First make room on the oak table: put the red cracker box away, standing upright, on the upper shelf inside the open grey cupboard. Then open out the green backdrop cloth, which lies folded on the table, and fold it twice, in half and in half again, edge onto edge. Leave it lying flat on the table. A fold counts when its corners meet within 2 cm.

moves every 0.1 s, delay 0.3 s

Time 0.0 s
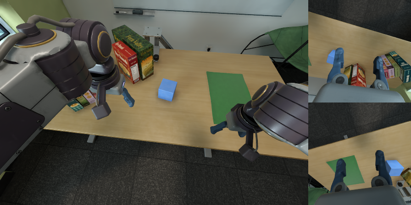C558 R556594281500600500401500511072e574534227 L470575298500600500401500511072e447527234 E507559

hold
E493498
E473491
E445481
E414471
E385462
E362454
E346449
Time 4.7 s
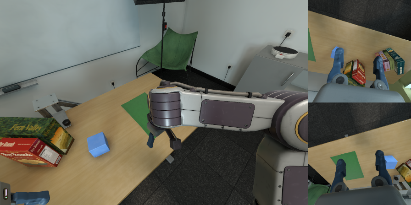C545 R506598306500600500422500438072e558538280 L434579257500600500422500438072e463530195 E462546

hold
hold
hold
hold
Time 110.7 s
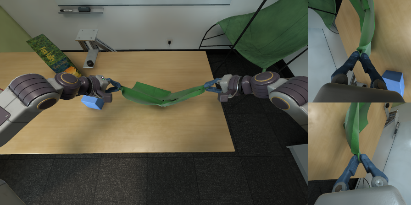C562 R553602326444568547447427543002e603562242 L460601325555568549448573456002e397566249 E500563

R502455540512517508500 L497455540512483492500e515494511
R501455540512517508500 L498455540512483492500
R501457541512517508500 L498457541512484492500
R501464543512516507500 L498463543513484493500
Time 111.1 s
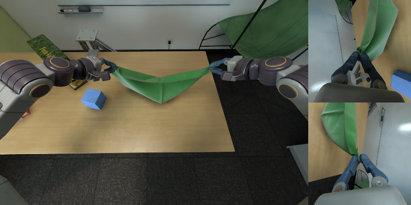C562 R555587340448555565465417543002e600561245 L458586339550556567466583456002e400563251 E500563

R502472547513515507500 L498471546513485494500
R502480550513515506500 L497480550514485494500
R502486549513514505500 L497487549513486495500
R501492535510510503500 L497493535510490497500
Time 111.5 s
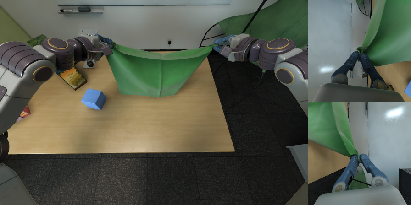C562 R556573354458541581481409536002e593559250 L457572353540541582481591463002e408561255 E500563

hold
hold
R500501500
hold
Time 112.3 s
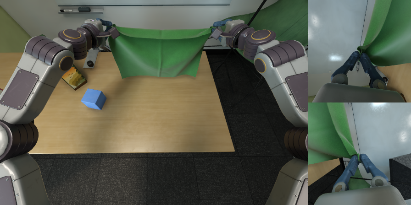C562 R556568370469526591491404525002e582562260 L456567369529527592491596475002e419563263 E500563

R501514492499499500500 L500514492499501500500
R501527483498497499500 L500526483498503500500
R501533468496494499500 L500533468496506501500
R500531458495491498500 L501532458494509502500
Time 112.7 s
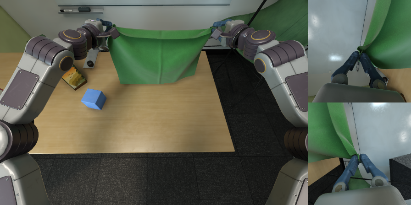C562 R556569370469526591491404525002e582562260 L456568369529527592491596475002e419563263 E500563

R500529453494489498500 L501529453493511503500
R499531452493488497500 L501530452493511503500e465511477
R499535453492486496500 L501535453493513504500
R499540454492485494500e525514475 L502540455492515505500
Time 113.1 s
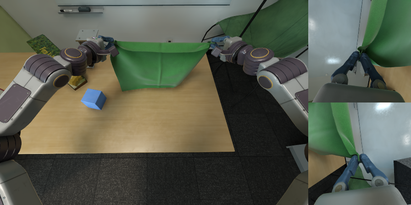C562 R557579359463531588487405528002e593564253 L456578357534531589488595471002e408566258 E500563

R499544456491483493500e521516479 L502544456491517507500
R499546457491482493500 L502546457491518507500
R500547457492482493500 L501547457491518507500
R500547457492482493500 L501547457491518506500
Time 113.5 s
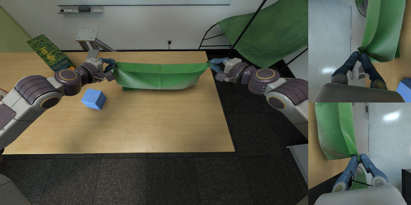C562 R557591342452540578477408533002e604567243 L456590341546540579478592466002e397570250 E500563

R500547457491482493500 L501547457492518506500
R500547457491482493500 L501547457492518507500
R500547457492483493500 L500547457492518507500
R500546457493483493500 L500546457492517508500
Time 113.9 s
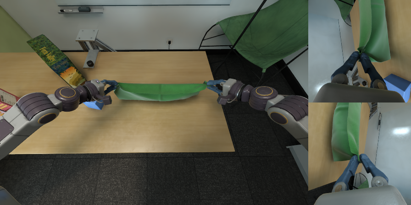C562 R557608327441551562462414535002e610573236 L457607326557552564464586463002e390574244 E500563

R501545458493483492500 L500545458493517508500
R501544459494482491500 L500544459495518509500
R502543460495482490500 L500543460495518510500
R501543460496482490500 L500542461496517510500e498509498
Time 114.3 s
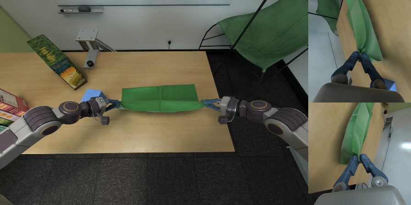C562 R557624312435561545448421533002e613576232 L457623311563562547449579465002e386578239 E500563

R501543461496483490500 L500542461496517510500e499510500
R501542461496483490500 L499542461496517510500
R502542461496483490500 L499542461496517510500
R502541461496483490500 L499541461496517510500
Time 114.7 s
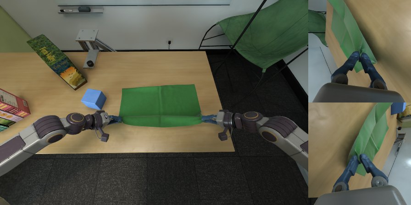C562 R557639298435571528434429524002e614578230 L457638297564571530434570474002e385581237 E500563

R502538462497484489500 L499538462496516510500
R502534464497485489500 L498534464497515510500
R503528467498487489500 L497528467498513511500
R503522471499488490510 L497522471498512511510
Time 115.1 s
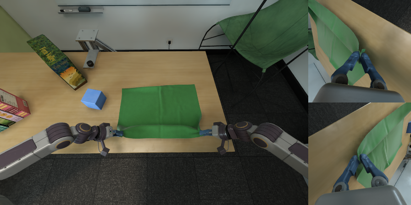C562 R558654284440579511422439512002e614580231 L457653283559580514422561486002e385584238 E500563

R503513482500492492509 L498513481499508508509
R503506491499496496520 L498507491499504504520
R503502498 L498502498
R504499500500500498500 L496499500500500501500
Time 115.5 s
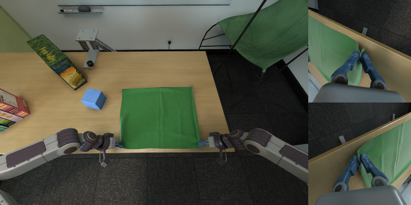C562 R559664273450586501414450500003e613580233 L456663272550587503413550498003e386585240 E500563

R509493501500500492500 L491492501500500507500
R513486502500500486500e497490502 L486485501500500514500
R512482503500500481500e495485507 L487482503500500520500
R509481504500500479500 L491482504500500522500
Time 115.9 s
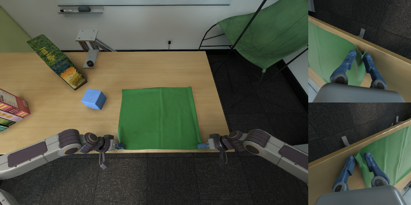C562 R560665272453588500412453499022e613580233 L455664270547588502412547499021e387585241 E500563

R505482504500500478500 L496483504500500522500
R503484504500500478500 L498484504500500521500
R501489503501500485500 L499489503500500515500
R501495501500500492500
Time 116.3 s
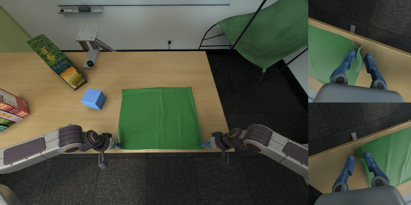C562 R564659272473596500404473499022e612575235 L451658271527596501404527499022e390579245 E500563

L500498500
hold
hold
hold
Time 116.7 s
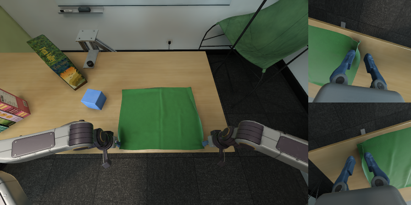C562 R564655273489599500401489499022e606569241 L450654272511599501401511499022e398572252 E500563

hold
hold
hold
R496502499500500499495 L504502500500500502495e506503506
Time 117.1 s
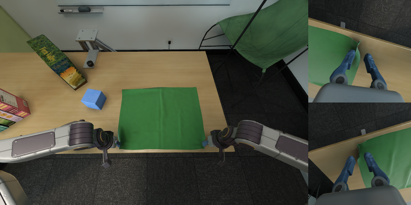C562 R564655273490599500401490499022e606569241 L450654272511599501401511499022e398572252 E500563

R492504498500500498490 L509504499500500503490
R489505497500500497500 L513506499500500504500
R488506497500500496491 L514506499500500504491
R489506498500500496500 L514506498500500504500
R489506498500500496500 L514505498500500503500
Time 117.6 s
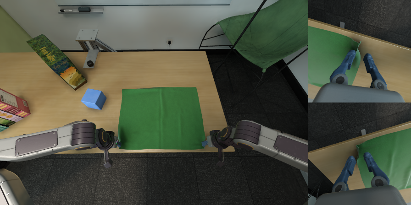C562 R563656273491600500400491499017e605568243 L451655272509600501400509499018e400572254 E500563

R490505498500500496500 L514506498500500503500
R490506497500500497494 L513507499500500503493
R491511498500500498500 L511511499500500503500
R494517499500500498500 L507516499
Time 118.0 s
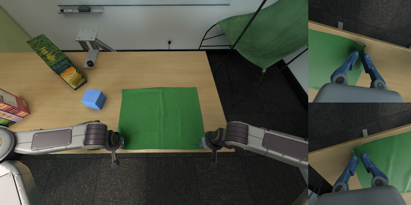C562 R559658272496600500400496499006e600568248 L456657271504600501400504499007e407572260 E500563

R497523499500500499500 L504522499
R499524499500500500510 L501524500500500500510
R502517499 L498518500
R505508500500500500518 L496509500500500500518
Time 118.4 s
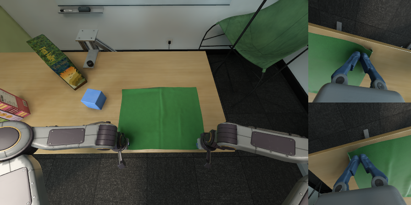C562 R556662271499600500400499499000e596569253 L460661271500600501400501499000e414574264 E500563

R506502500 L494502500
R507503500500500500522 L494500500500500500513
R508504499 L493501499
R509504499500500500517 L494501499500500500514
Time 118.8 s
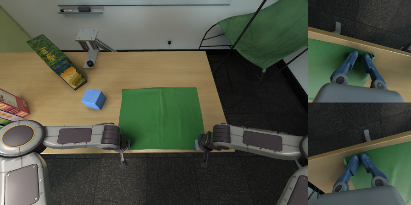C562 R556667271499600500400499499005e595572255 L460667271500600501400500499014e415578265 E500563

R510505498 L493501499
R510505498500500499517 L492501499500500501517
R510505498 L491502498
R509505498500500500515 L493501499500500500511
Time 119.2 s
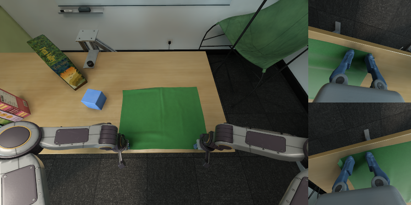C562 R558667272499600500400499499029e596572254 L458667271501600501400501499029e413578264 E500563

R509505498 L494501499
R509505498500500500515 L494501499500500500513
R508504498 L494500499
R508504499 L494500499
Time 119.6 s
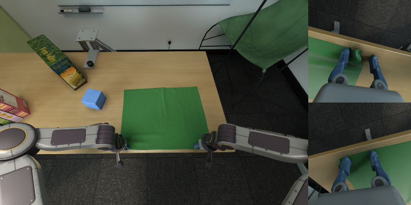C562 R561667272500600500400500499048e598572252 L456667271500600501400500499051e411578263 E500563

L496500499
R504502499 L498499499
R502495499 L499491500e496498497
R501485499 L500482500
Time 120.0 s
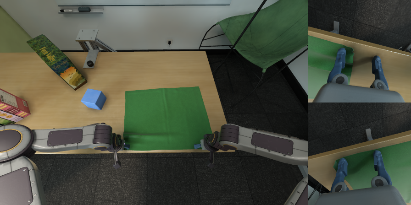C562 R563667271500600500400500498062e599572251 L453667271500600501400500499064e409578262 E500563

R500477499 L500476500
R500475500 L500476500
R500483500 L500483500
hold
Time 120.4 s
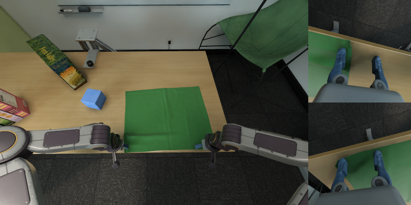C562 R564665271500600500400500499063e600571250 L453664271500600501400500499064e407576261 E500563

hold
hold
R500496508500508500500 L501497508500492500497
R500493516500516500496 L501493516500484500496
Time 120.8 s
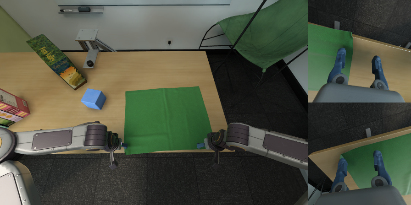C562 R564659271500600500400500499063e601567247 L453658271500600501400500499064e406572259 E500563

R499490523500521500500e495499506 L500490522500478500500
R499490525500523500494 L500489524500477500496
R499490524500523500500 L500490523500477500500
R499490523500523500500 L500490523500477500500
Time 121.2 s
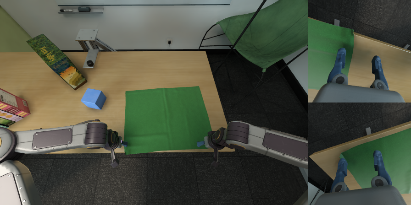C562 R564658273500600500400500507063e600566248 L453657273500600501400500491061e407572259 E500563

R499490524500523500500 L500490523500477500500
R499490524500523500496 L500490523500477500496
R499490524500523500500 L500490522500477500500
R499490523501523500497 L500490522501477500497e511492503
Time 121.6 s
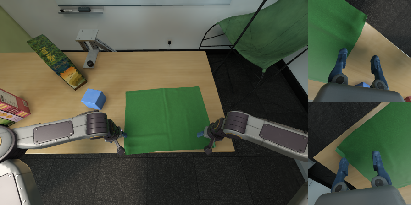C562 R563654282500600500406500534057e598566250 L453653281500600501407500463057e409570260 E500563

R499490523501523500500 L500490523501477500500e511493503
R499490523501523500500 L500490523501477500500
R499490524500523500500 L500490523500477500500
R499490524500523500496 L500489523500477500496
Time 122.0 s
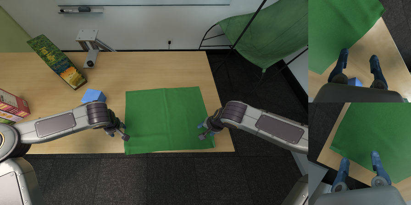C562 R563651290500600500420500560050e594565253 L453650289500600500421500438050e412569261 E500563

R499490524500523500500 L501490523500477500500
R499490523500523500500 L501490523500477500500e517493505
R499490523500523500500 L500490522501478500500
R499490524501523500495 L500490522501478500496
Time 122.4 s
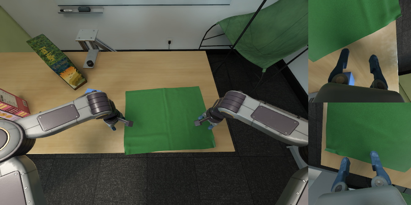C562 R563647299500600500440500580047e589564256 L453646297500600500442500419047e416567263 E500563

R499490524501522500500 L500490523501477500500
R499490523501522500500 L500490523500477500497e521496505
R499489524500523500500 L500490523500477501500
R499490522500522500500 L500490521500479501500
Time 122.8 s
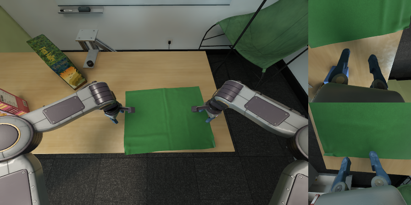C562 R562643307500600500465500594042e584565260 L453642305500600500467500406043e421565264 E500563

R499494516500515499500 L500493515501485500500
hold
hold
hold
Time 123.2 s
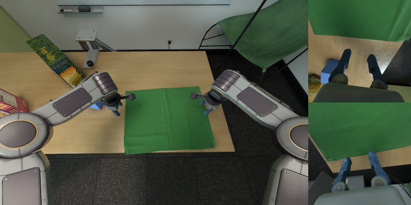C562 R562639315499600500492500600041e576566264 L453638313499600500494500400040e429564266 E500563

R500500500501500500500
hold
hold
hold
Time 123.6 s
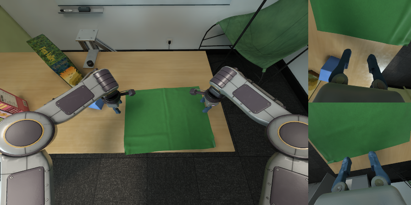C562 R562639317500600500498500600041e574566265 L453638315499600500501500400040e430565267 E500563

R504510482499499500492 L507510482499499500500
R506519463500499500487 L514520464500498500500
R509526449500498500500 L519528450500498500500
R508527445500498501482 L520529447500498500500
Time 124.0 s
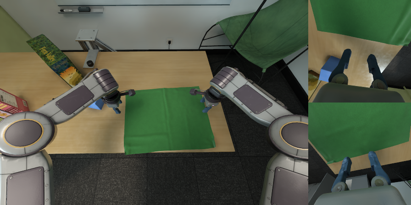C562 R562639318500600501499499600041e574566265 L453638315499600501501501400040e430565267 E500563

R508527446500497501500 L520529448500498500500
R508528447500498501490 L520529449499498500500
R508528446499498500500 L520529447499497500500
R508529447499498500495 L519529448
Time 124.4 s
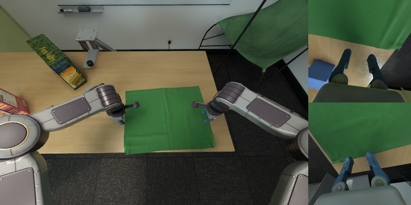C563 R564647303501600501497499600027e589567258 L458646301499600501503501400040e422567265 E500563

R508527455499498500500 L516529457
R509527466 L512528467500499500500
R509525480 L508527481
R509523491 L504525491
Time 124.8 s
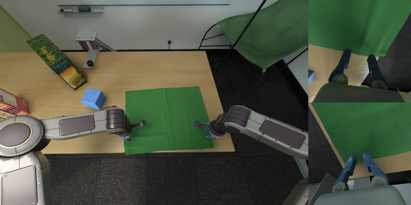C562 R567656284501600501494499600014e601572249 L465656283498600500506501400040e421572266 E500563

R510515498 L501517498
R511508501
R512502501
R513502500
